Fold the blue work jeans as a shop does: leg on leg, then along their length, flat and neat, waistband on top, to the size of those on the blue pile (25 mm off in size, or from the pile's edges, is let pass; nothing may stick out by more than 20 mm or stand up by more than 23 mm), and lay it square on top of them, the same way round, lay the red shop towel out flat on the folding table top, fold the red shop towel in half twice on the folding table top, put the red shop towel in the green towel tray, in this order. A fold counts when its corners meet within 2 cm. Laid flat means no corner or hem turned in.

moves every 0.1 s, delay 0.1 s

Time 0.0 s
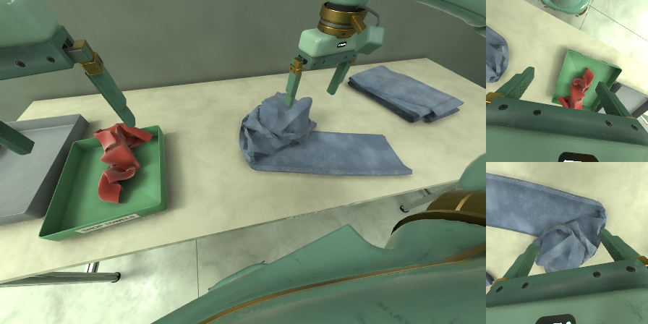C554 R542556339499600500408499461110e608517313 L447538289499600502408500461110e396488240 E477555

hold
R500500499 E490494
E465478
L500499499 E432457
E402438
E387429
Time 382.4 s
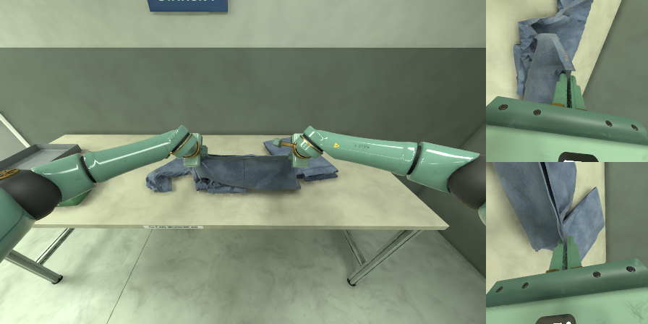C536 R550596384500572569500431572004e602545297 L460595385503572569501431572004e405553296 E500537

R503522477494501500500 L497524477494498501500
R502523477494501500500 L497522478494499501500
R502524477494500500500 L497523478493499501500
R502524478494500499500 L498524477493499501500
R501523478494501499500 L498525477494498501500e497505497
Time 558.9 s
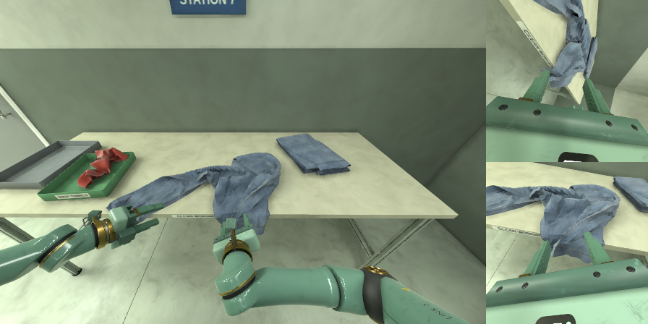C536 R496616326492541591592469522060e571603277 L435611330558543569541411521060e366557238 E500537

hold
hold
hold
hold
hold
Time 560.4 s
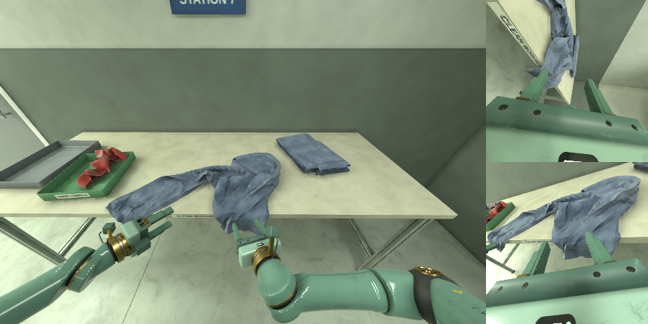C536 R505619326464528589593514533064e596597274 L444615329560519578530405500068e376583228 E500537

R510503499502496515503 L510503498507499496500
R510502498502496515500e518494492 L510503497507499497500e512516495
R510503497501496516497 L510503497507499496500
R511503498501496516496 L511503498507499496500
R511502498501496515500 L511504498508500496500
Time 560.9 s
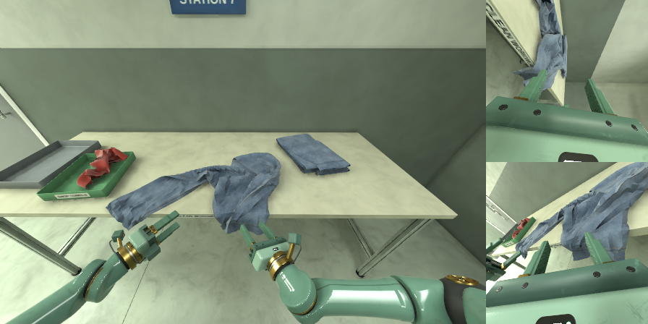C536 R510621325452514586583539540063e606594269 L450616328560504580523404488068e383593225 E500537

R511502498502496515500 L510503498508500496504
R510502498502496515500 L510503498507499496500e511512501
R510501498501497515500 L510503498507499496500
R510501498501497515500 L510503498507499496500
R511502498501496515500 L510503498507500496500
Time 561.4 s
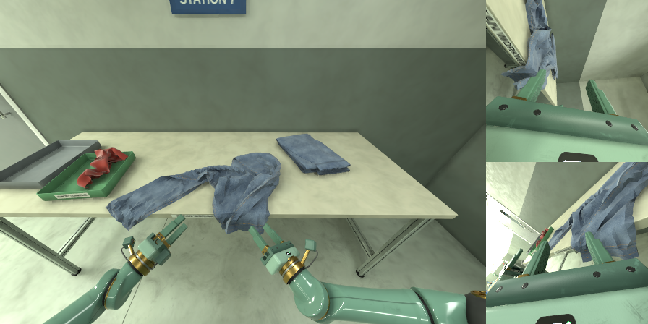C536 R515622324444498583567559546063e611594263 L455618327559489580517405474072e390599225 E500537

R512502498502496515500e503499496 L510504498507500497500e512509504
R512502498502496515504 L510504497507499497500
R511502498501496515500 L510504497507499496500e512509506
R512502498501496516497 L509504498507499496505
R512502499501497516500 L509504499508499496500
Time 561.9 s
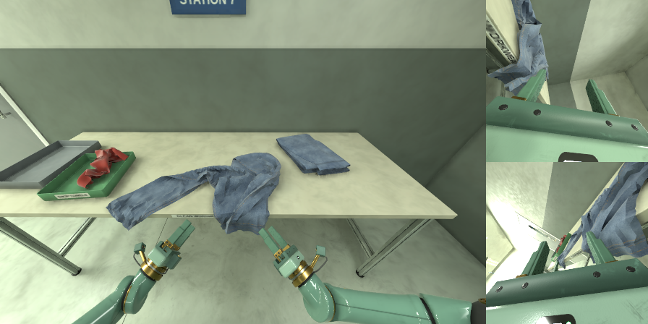C536 R522624323441480578544573552064e611595261 L460621326556474578511408462078e396605228 E500537

R512502498501496515500 L510504498508499496497
R512502498501496515500 L509503498507499496500
R513502499501496516500 L509503497507500497500
R512501499501497516500 L509503497507500497500
R512501498501497515505 L510503498507499496500
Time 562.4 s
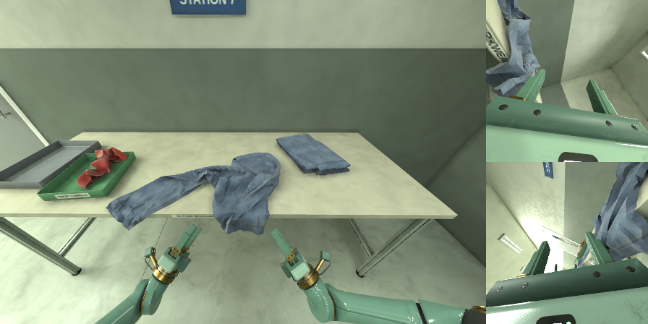C536 R528625323444462574518581555065e609598259 L465623325554460574505414450075e405610230 E500537

R512501497501496515500 L510503498507499496500
R512501498502496514496 L509503498507500496500
R507501498501498509500 L506502498504500498505
hold
hold
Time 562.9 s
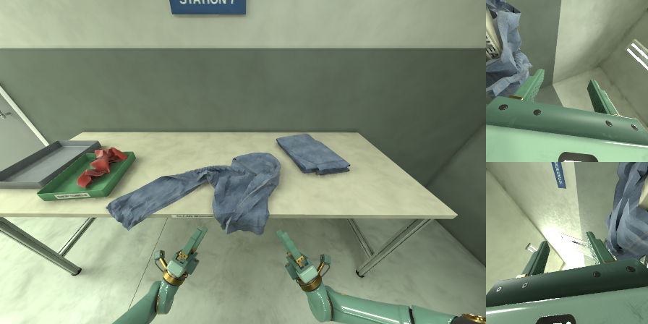C536 R533625322449451571499582557066e605601257 L469624324551451571502419442080e412613233 E500537

L499500500500500500497
L500500500
hold
hold
hold
hold
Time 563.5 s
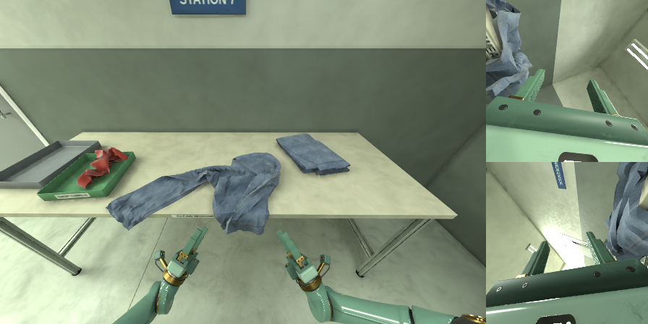C536 R532625322449451571500582557066e605601257 L469625324551451571502418442077e412614233 E500537

hold
R501499501
hold
R500500501
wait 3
R500503500e501504499 L500504500e496502504
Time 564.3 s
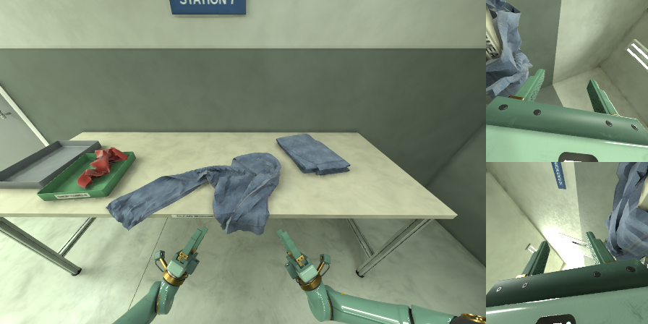C536 R533625322449451571500582557066e605601258 L469625324551451571502418442077e412614233 E500537

R501509500e501511497 L499510500e492505509
R500515499e501518495 L499515501e490510510
R500520500e501523495 L500520501e491514510
R500525500499500500500e500526496 L501524500500500500500e493518510
R500528500e498527497 L500528500e495520510
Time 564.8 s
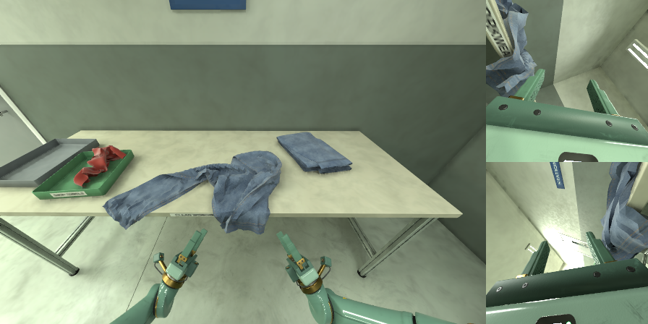C536 R533626320449451571500583556066e605605253 L469626321551451571502418442077e408613235 E500537

R500524500e500525499 L500524500500500500500e495519508
R500522499e501524500 L500522499e495519506
R500520499e502522500 L500520499e495519505
R500521500e501522500 L500521500e496519505
R500521500e501523500 L500521500e496519505
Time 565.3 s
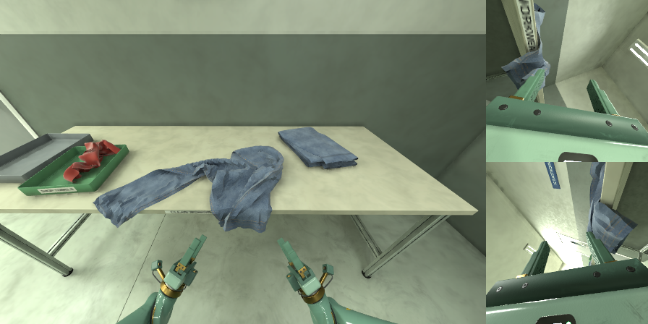C536 R533627315449452571500583556066e606606248 L469627316551451571502418443077e405611234 E500537

R500519500e502522501 L500520500e495519505
R500519499e503522501 L500519500e495519505
R501520500e502522501 L500520500500500500500e495520505
R501521500e501523501 L500521499e496520505
R500522499e501523501 L500521499e497520505
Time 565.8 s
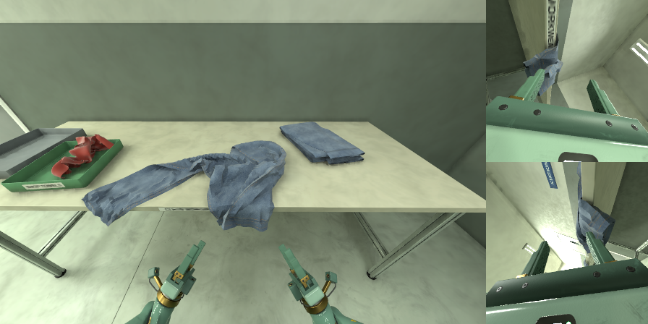C536 R533627309449452571500583556066e607606243 L469626311551451571502418443077e403610231 E500537

R500521499e501523501 L500520500e496520505
R500519500e502522501 L500519500e495519506
R500519500e502522500 L500520500e495519506
R500516500e503521500 L500517500e495518506
R500512499501500500500e505519500 L500512499501500500500e493516505
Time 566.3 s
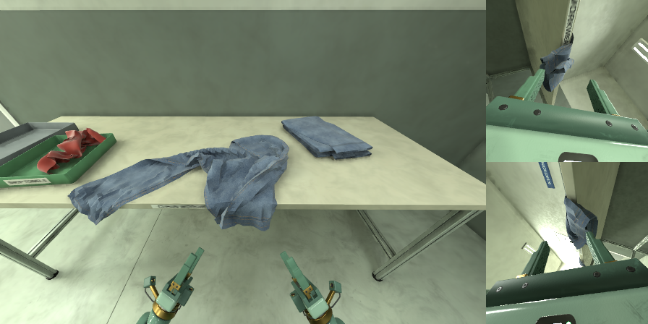C536 R533626303449452571500583556066e608606237 L469626305551452571502418443077e401609228 E500537

R500505499 L500505499
hold
hold
hold
hold
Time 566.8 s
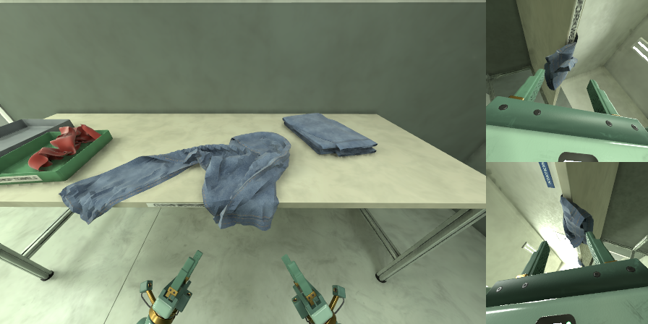C536 R533624301449451571500582557066e609604235 L469623302551451571502418442077e400607226 E500537

L500500500
R497501505503500500504 L503499504503500500506
R493502515508501501500 L509499512508499499500
R490502523511501501504 L514500518511499499506
R489503523512501501500 L515500519512499499500
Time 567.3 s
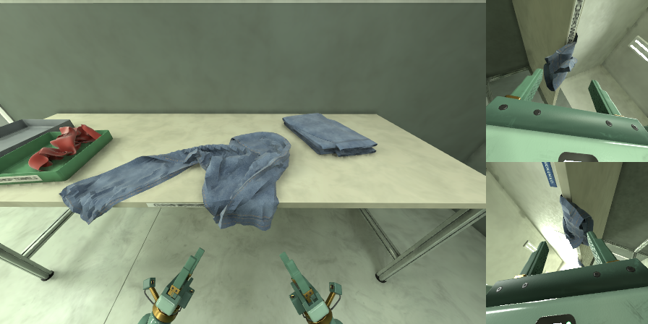C536 R531625305450445567499578563074e602608239 L471623306550445567502423436089e406610231 E500537

R489503522512501501504 L514499517512499499506
R490503522512501501500 L513500517512499499500
R490504523512501501504 L513500517512499500507
R489504523512501501500 L514500517512500500500
R490503518509501500500 L512500513509500499500
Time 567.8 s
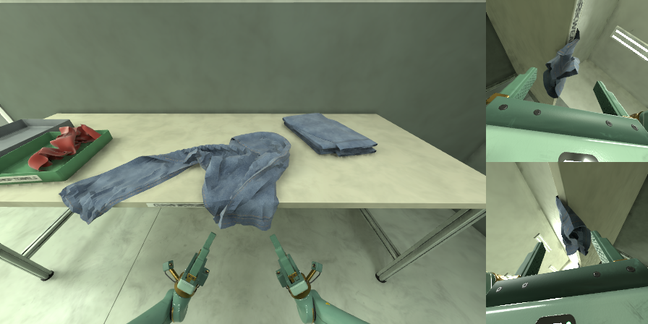C536 R525627317452430553499561579082e581613251 L478624315548431553502440420102e424614245 E500537

R494502508
R498500501501500500500 L502500500501499500500
L500500499
hold
hold
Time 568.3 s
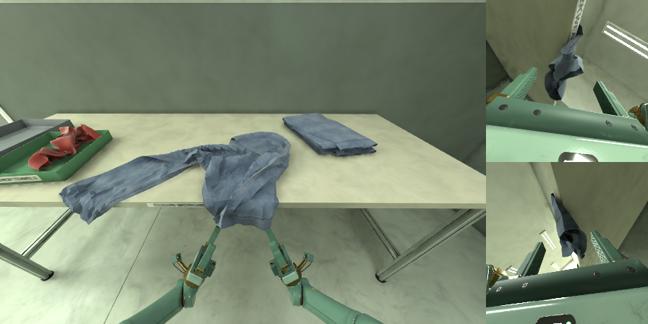C536 R523627320453427549499556583082e576612254 L481624317548427549502445417102e428614248 E500537

hold
hold
hold
R500500499
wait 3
R500495504500501500504 L502496502
R499491508500501500508 L505491505
R498489509500500499500 L507489507500501500500
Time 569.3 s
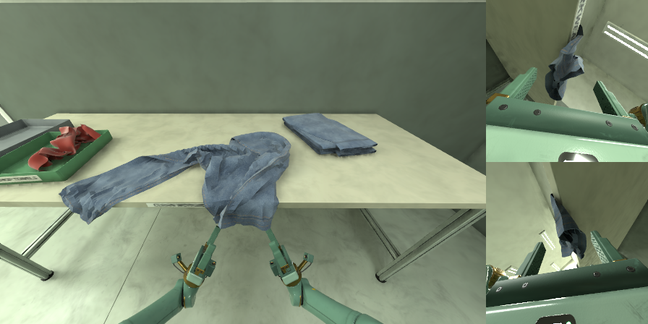C536 R523626322453427550500556583082e577612255 L481623318548427549502445417102e428614248 E500537

R497489508 L506489507
R497489509 L506489507
R497489508 L506490507500500500504
R497489507 L506490507
R496489506 L506490507
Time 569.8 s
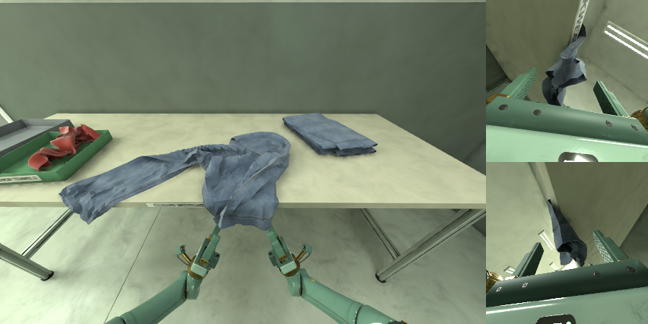C536 R521621326452427550500556583090e579610257 L485618322548427549502445417106e427613250 E500537

R494489507 L506490507
R493488507 L506490506
R493488507 L506491506
R492488506 L507491506
R490488506 L508490506500500500503
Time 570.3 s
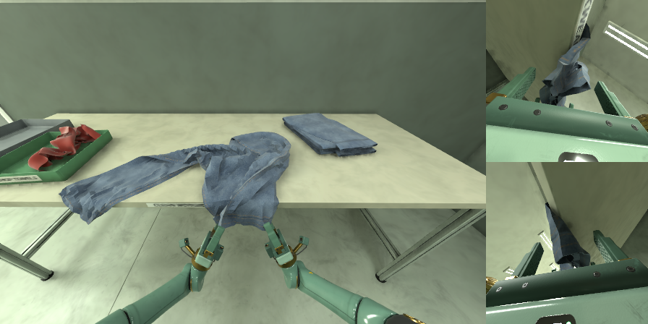C536 R518615330452428550500556583090e580609259 L488613326548427549502445417106e427612253 E500537

R490489505 L507490506
R493492503 L504493504
R498497501 L501497501500500500495
hold
hold
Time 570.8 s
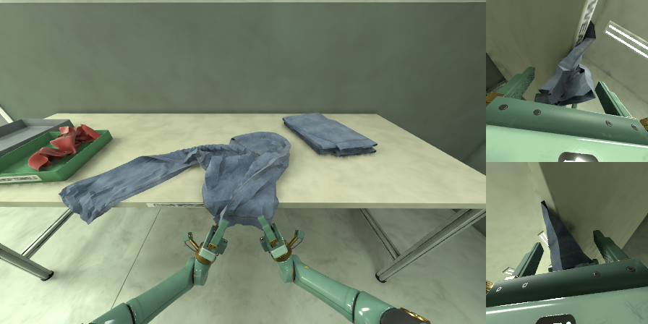C536 R515611332452428550500556583090e580608261 L490610328548427549502445417104e427611254 E500537

hold
hold
R500499499500500500488 L499501501500500500495
R500499498500500500475 L498501502500500500489
L498501502
R500499498500500500487 L498501502500500500493
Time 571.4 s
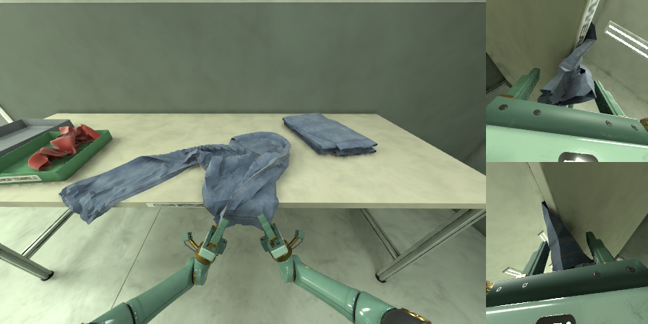C536 R515611332452428550500557582065e580608260 L490610328548427549502445417093e428611254 E500537

R500498497 L497501502
R500498497500500500490 L497501502500500500494
R500499498500500500487 L497501502
R500499498500500500490 L497501503500500500494
R500499497500500500490 L497502503
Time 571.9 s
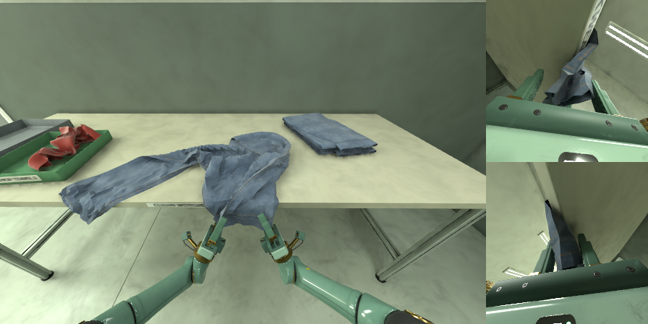C536 R515611331452428550500557582032e581609260 L488611330548427549502445417073e428611255 E500537

R500498497500500500490 L497502502500500500494
R500498497500500500490 L498502502
R500498497500500500490 L498502502500500500494
R500499497500500500490 L497502502
R500499498501500500494 L497502502
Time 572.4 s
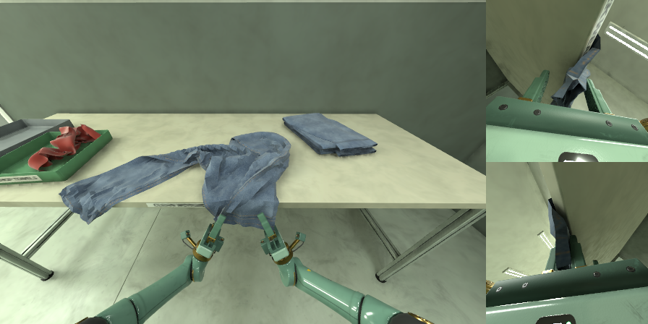C536 R515610329452428550500557582011e583609259 L487612331548427549502445417062e429611256 E500537

R500500499501500500495
R500500500500500500495
hold
R500499499
hold
hold
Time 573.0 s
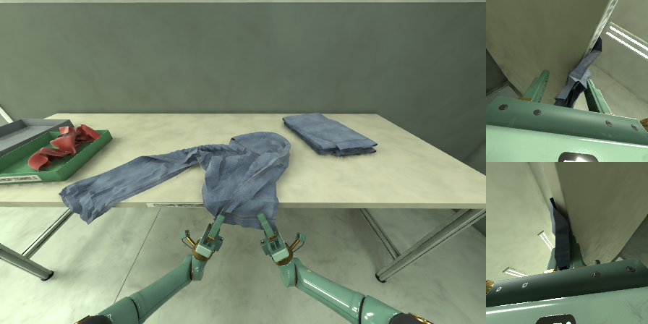C536 R515610329452428550500557582009e583609259 L486613332548427549502445417062e430611257 E500537

hold
L502494492500500500515
L504489485500501500526
L504490483
L501494486501500500500
L497503489
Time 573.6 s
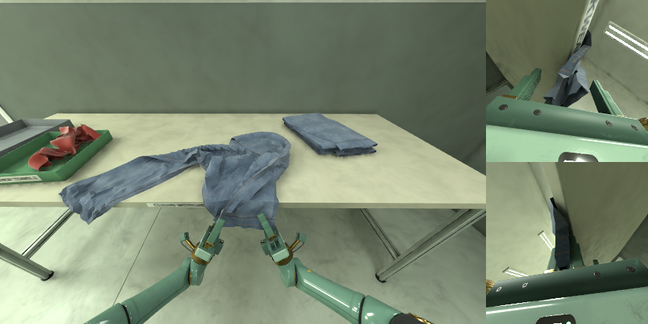C536 R515610329452428550500557582009e583609259 L488610326548427549501445417088e424611252 E500537

L493509490500500500497
L490515491500500500500
L488518492500500500495
L488518492
L490516490501500500490
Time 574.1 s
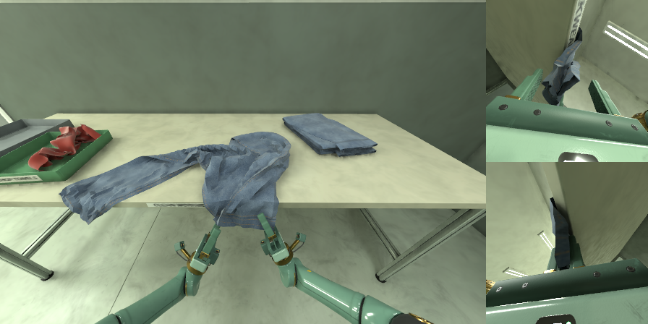C536 R515610329452428550500557582009e583609259 L483616321548428549502445417083e424613249 E500537

L494510487
L497504485500500500482
L499500483
L500499482
L500499488
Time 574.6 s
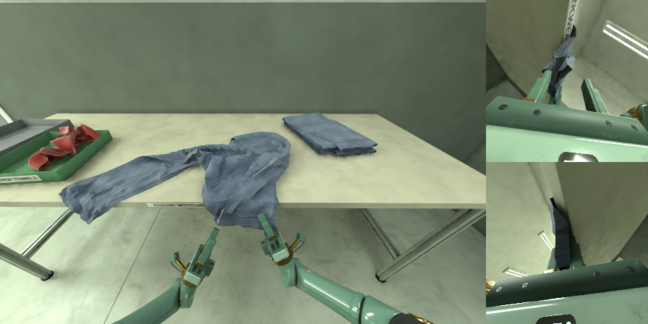C536 R515610329452428550500557582009e583609259 L481620314548427549502445417055e421613244 E500537

hold
hold
hold
hold
L499501508500500499519
L498504516500500499538
